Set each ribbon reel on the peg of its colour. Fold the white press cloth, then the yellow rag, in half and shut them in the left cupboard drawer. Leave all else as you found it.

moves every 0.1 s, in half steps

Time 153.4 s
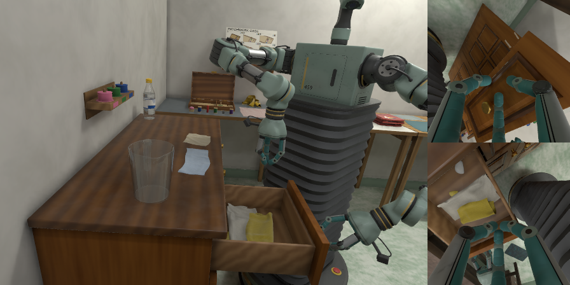C521 R554594456500600500586500551006t500489647i510505647m491505647e511512507 L595636409426566513468482407032t500524646i521488646m480488647e693553408

R500496503
hold
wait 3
L497496506
hold
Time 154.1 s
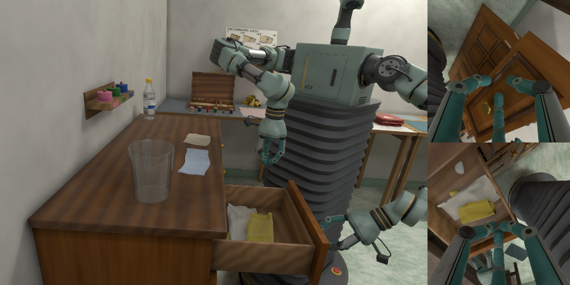C521 R554593456500600500586500551006t500489647i510505647m491505647e511511507 L595636409426565513468482407032t500524646i521488646m480488647e693553408

hold
hold
hold
L480496503
L460496503
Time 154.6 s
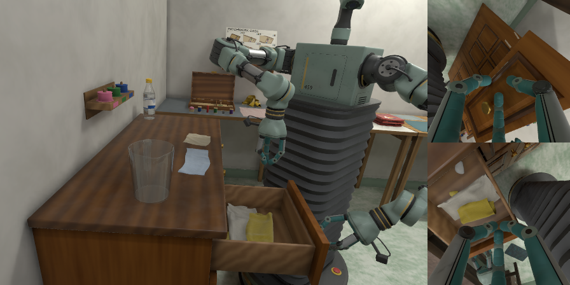C521 R554593456500600500586500551006t500489647i510505647m491505647e511511507 L594636409426565513468482407032t500524646i521488646m480488647e693553408

L434496501
L414496501
L394496501
L376494503
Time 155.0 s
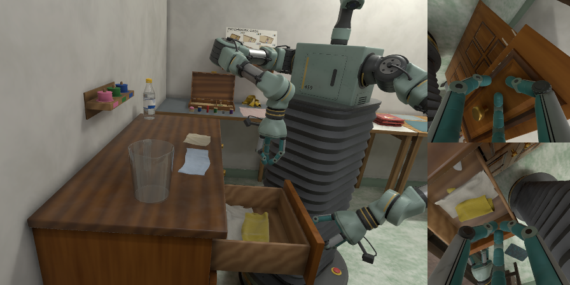C521 R554593455500600500586500551006t500489647i510505647m491505647e511511507 L583636409426566513468482407031t500523645i521488646m480488646e684557405

L364494503t500502501m499500500
L360494504t500502502
L359494503t500503502
L360494504m498501500
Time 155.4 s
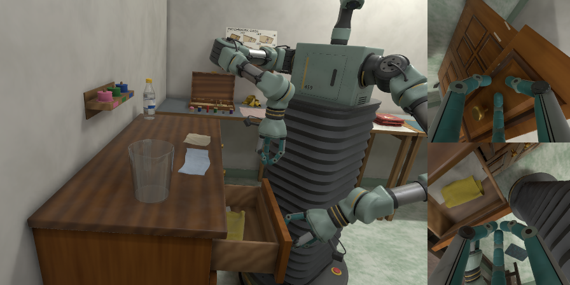C521 R554593456500600500586500551006t500489647i510505647m491505647e511511507 L562636408426566513468482407031t500522646i521488646m480488646e668565405

L361494503t500504502m499500500
L361494503
L361494503t500505502
L366494504
